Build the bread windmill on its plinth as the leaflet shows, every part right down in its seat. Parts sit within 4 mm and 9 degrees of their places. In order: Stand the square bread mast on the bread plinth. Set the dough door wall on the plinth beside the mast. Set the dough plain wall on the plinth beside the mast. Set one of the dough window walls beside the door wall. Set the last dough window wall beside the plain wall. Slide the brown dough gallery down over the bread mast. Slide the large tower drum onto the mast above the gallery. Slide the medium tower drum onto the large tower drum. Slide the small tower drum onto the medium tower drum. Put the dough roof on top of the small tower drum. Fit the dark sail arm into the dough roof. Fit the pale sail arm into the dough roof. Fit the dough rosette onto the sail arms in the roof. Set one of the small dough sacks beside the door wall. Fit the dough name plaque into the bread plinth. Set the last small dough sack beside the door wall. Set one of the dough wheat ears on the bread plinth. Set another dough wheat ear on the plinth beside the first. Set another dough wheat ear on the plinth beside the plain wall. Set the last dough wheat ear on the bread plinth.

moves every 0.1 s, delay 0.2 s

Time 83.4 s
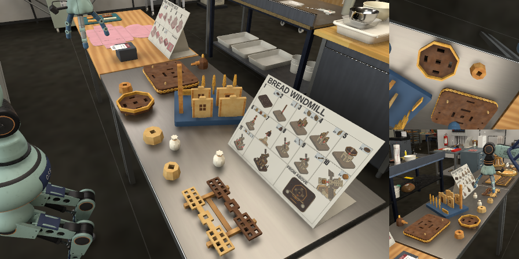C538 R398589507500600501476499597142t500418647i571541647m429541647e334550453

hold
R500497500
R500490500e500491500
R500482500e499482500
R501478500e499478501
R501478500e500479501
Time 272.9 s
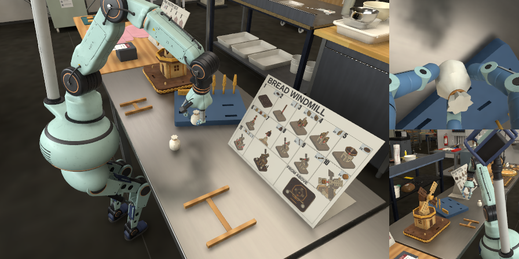C538 R500652466491596525470473592035t500473647i522512646m479512647e437555491

R476494554500511501500
R476496554500510501500
R477497555500510500500
R478498554500510500500
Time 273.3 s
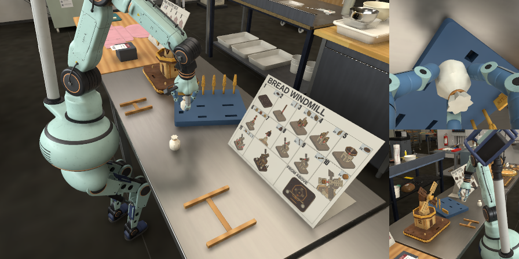C538 R489649487496597526487474596035t500473647i522512646m479512647e423546504

R478499555500509500500
R478500556500509501500
R479500556501509501500
R480501556501508500500
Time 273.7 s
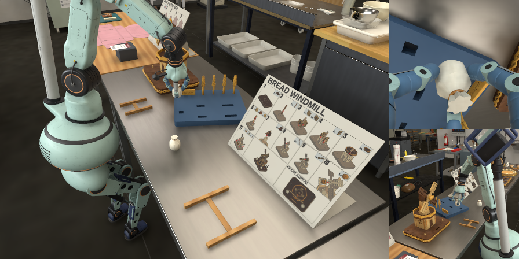C538 R479648511500597525501475597035t500473647i522512646m479512647e408541513

R480502554500508500500
R481503552500508500500
R483505549501507500500
R486506542501507500500
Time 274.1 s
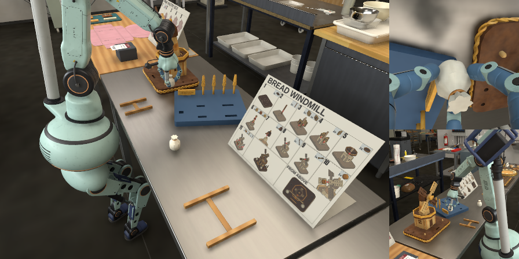C538 R470649535503597524514476596035t500473647i522512646m479512647e397539516

R489508534501506500500
R493511523501504500500
R497513513501503500500
R500509506
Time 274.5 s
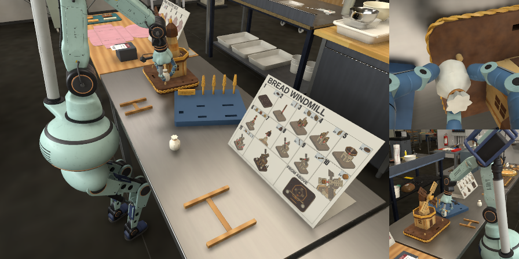C538 R464652554506597523525476594034t500473647i522512646m479512647e395538516

hold
hold
hold
R500501500497501501500
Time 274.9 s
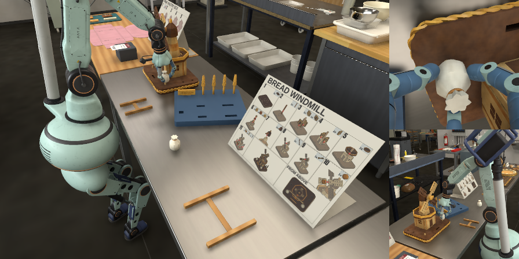C538 R463655557506597524527475593034t500473647i521512646m479512647e397539517

R500502501495502501500
R500501501496501501500
hold
R500501500
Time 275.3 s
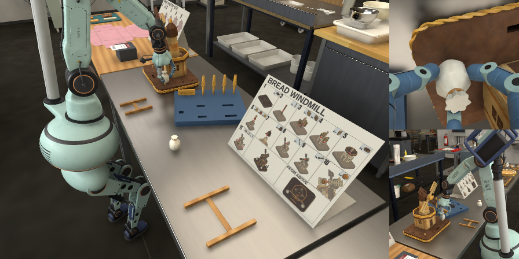C538 R463656557506598520529479593034t500473647i521512646m479512647e398539517

R500503500
R500504500
R500504500
R500505500t500504498i498498499m502499499
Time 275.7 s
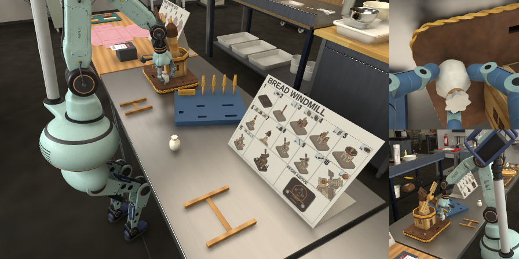C538 R463656557505598519529480594034t500473647i521512646m479512647e399539518

R500506500
R500505500
hold
R500501500
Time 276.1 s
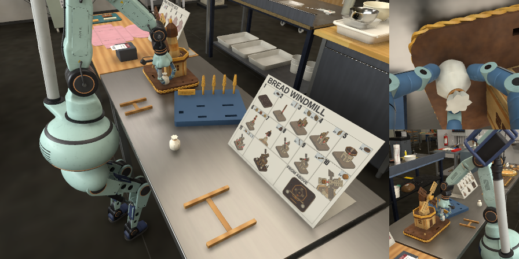C538 R463659557505598519529480594034t500474646i522512646m479512647e400539519

hold
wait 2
R500499500t500501500i499499500m501499500
R500498500t500499500i500500501m500500501
R500497500t500498500i502501500m498501500
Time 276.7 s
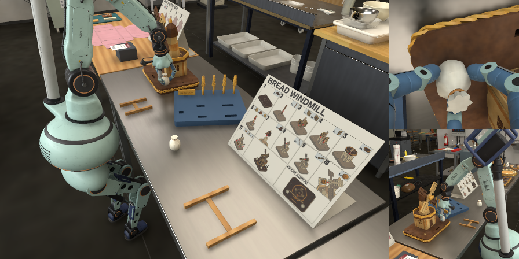C538 R463659557505598519529480594034t500474646i522512646m479513646e401540519

R500495500t500496500i504502500m496502500
R500487500t500490500i510506499m490506499
R498479498499501500500t500478501i519511500m480511500
R485477491499506501500t500469501i527516500m472516500
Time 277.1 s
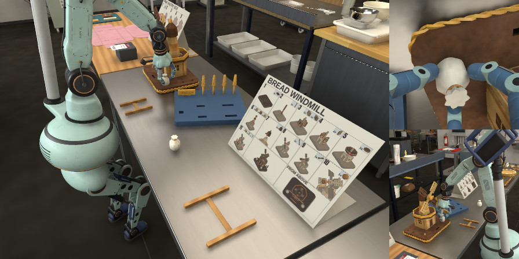C538 R463658558505598519529480594038t500472646i523513647m478513647e400539518

R471479484500512503500t500475500i523514500m476513500
R468476477500524505500
R473473474500536507500i507504499
R485476477499543508500
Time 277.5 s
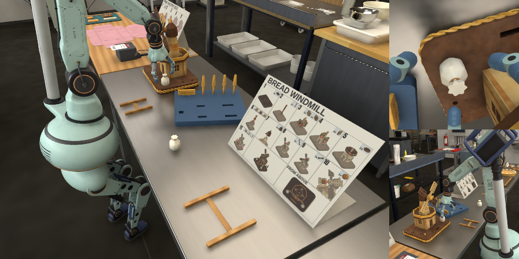C538 R457649554505598518537481591096t500442647i548527647m452528647e389537513

R497482482499547509500
R506488487499547508500m499501500
R510491489498548508500
R514496491498547507500
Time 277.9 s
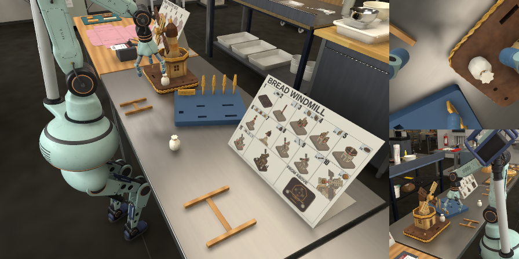C538 R449639544505599516584488552109t500438647i554531646m446531647e375537507

R518499493498547506500
R521503495498547505500
R525506497498547504500
R530510498498547503500
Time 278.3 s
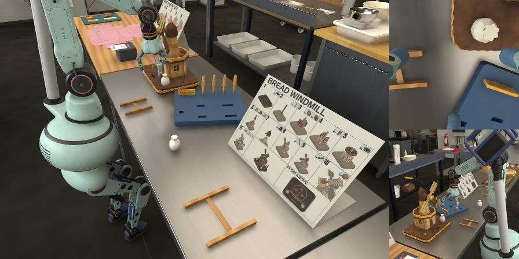C538 R455636540503599511598499482110t500438647i555531646m446532647e379537510

R534515499497547503500
R538520502497545502500
R541524504498541501500
R538524504498533500500
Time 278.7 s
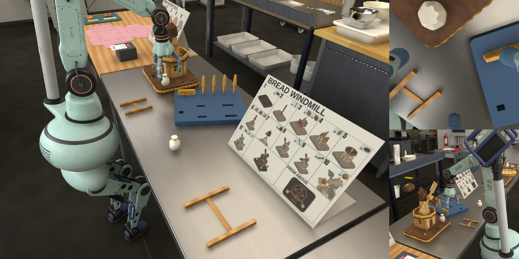C538 R468641539502600505562503422110t500438647i555531646m445532647e393538515

R533522504498525500500
R526518504499517499500
R520514503500511499500
R510507502500505499500
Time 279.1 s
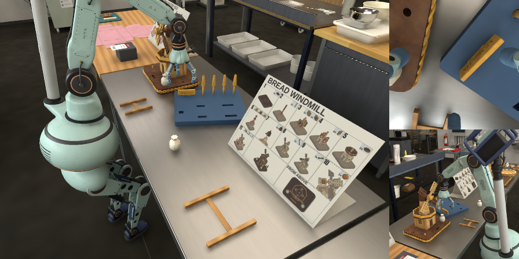C538 R484651540501600501515501401110t500438647i555531646m445532647e412543521

hold
R500500500
hold
R500502500
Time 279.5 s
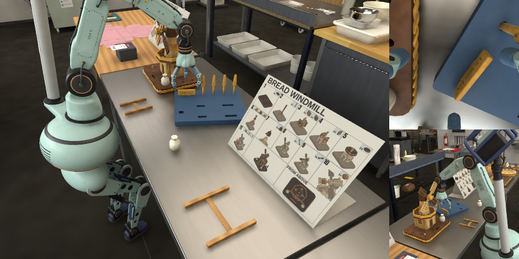C538 R490655541502600500505500400110t500438647i555531646m445532647e418545522

R500507501
R500512501
R500514500
R500512500
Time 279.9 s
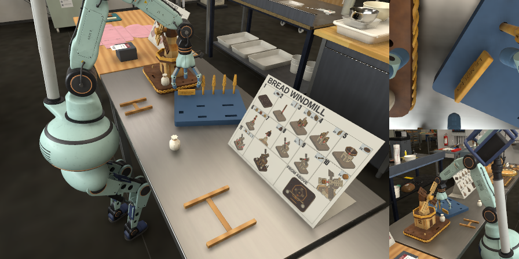C538 R490656541502600501505500400110t500438647i555531646m445532647e418546523

R500509500
R500506500
hold
hold
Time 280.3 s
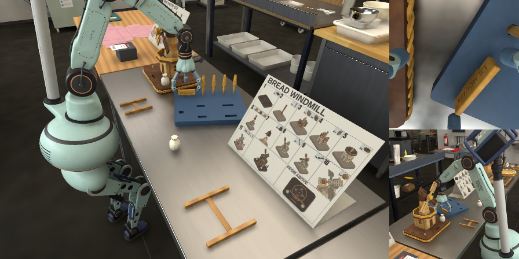C538 R490661541502600500505500400110t500438647i555531646m445532647e421547523

hold
Ri496498500m504498500
hold
Ri499499501m501499501
Ri499499501m501499501
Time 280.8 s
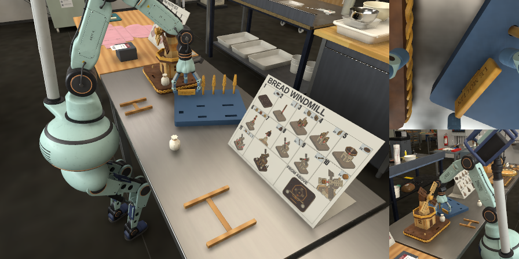C538 R490662541502600501505500400107t500438647i553530646m447531647e421547523

Ri499499501m501499501
Ri499500501m501499501
Ri499500501m501499501
Ri499500501m501499501
hold
Ri499499501m501500501
Ri499499501m502499501
Ri499499501
Ri498499501m503499501
Ri498499501m503499501
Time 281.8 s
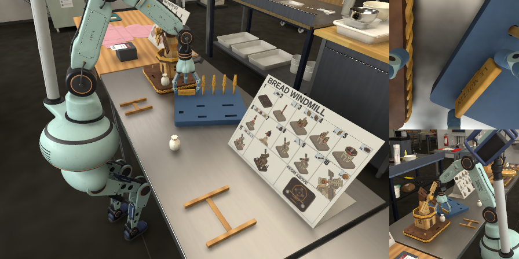C538 R490662541502600501505500400103t500437647i550529649m450529649e421547523

R500499500i497499500m503498500
R500498500i496498500m504498500
R500496500
R500492500m503500500
R500487500i497500500
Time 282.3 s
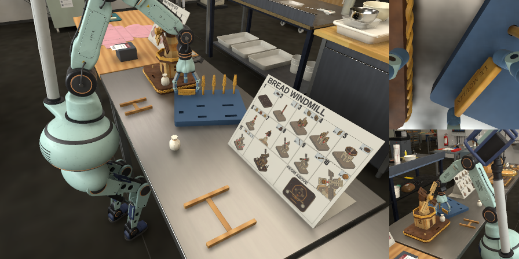C538 R490661541502600501505500400100t500437647i549528650m452527650e421547523

R500481500
R500477500
R500485500
R500495500
